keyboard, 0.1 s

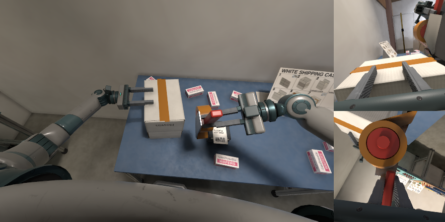R 135 462 245, -92 40 2, 10 27 -96, 22. L -83 615 478, 100 2 7, 7 0 -100, 70. Base. Head 8 58. Camera 1625, 0 85 53, 100 0 0

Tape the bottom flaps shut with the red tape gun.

R> x8
